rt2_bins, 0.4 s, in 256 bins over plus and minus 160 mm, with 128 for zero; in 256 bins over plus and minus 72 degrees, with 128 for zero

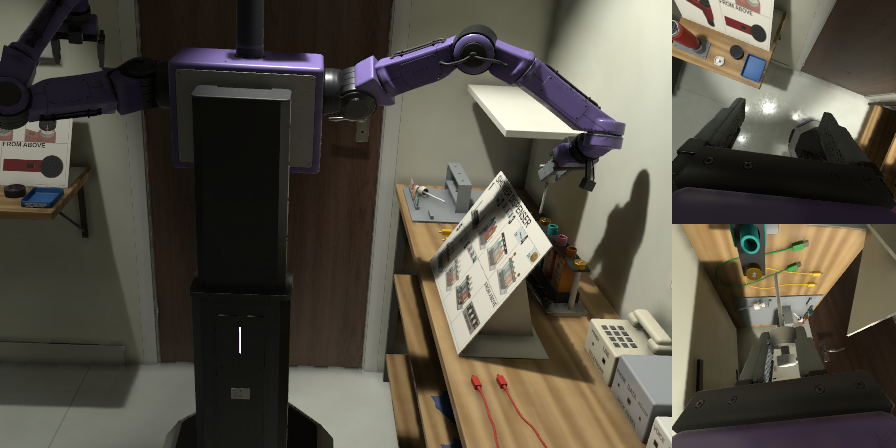R 51 -733 272, 67 24 -70, -30 95 3, 31. L 257 449 453, 41 14 -90, 19 -98 -6, 94. Base. Camera -1521 -147 828, 91 -4 -41, -2 -100 5

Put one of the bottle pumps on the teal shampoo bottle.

0 117 117 122 127 127 131 255 128 128 128 128 128 128 0 128 128 128
